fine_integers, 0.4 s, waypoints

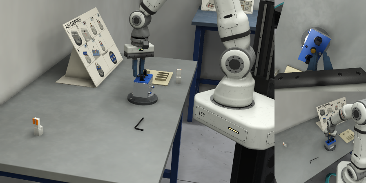R 260 -329 108, 0 0 -100, 96 -28 0, 15. Base. Camera 1235 954 681, -56 -74 -37, -80 59 4
26028,-32862,10776,-25167,-18797,-95,1461,0,0,0

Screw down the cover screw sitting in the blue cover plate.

26426,-32658,10776,-14801,-27724,-29,1495,-24,-7,6
